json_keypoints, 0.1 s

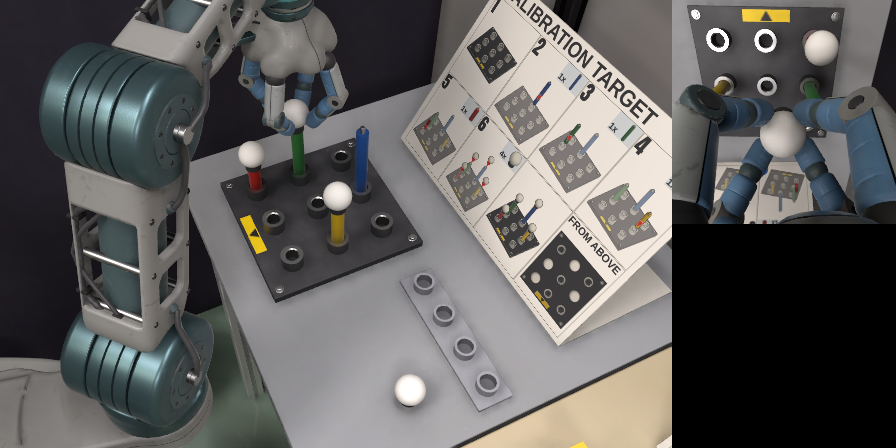R 451 -291 195, 0 0 -100, 95 -31 -1, 30, tips 0 -25 156, 24 0 157, 0 24 157, -25 0 156. Base. Camera -207 -368 823, 60 2 -80, 3 -100 -1
{"arm": {"points": [451.9, -291.6, 315.4, 427.7, -283.6, 195.6, 474.9, -298.8, 195.3], "thumb": [0.0, -24.6, 155.6], "index": [23.7, 0.0, 156.6], "middle": [0.0, 23.9, 156.9], "ring": [-24.9, 0.0, 156.2]}, "base": [0.0, 0.0, 0.000]}

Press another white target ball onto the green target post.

{"arm": {"points": [478.3, -287.2, 313.0, 462.1, -281.8, 193.0, 495.0, -292.4, 193.1], "thumb": [0.0, 0.8, 141.1], "index": [-17.3, 0.0, 127.6], "middle": [1.0, -18.1, 126.9], "ring": [15.1, 0.0, 129.2]}, "base": [0.2, 0.0, 0.000]}
